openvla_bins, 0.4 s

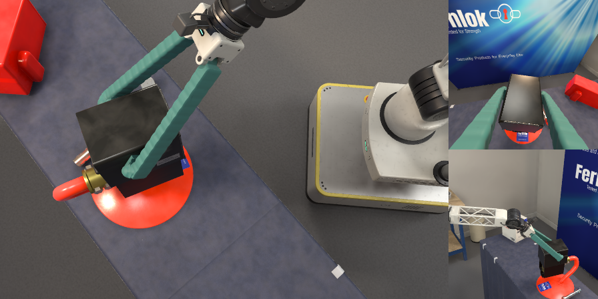R -195 -30 784, -63 51 58, -39 -86 32, 128. Camera 1935, 0 -28 -96

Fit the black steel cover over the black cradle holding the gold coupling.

126 141 157 128 128 128 134
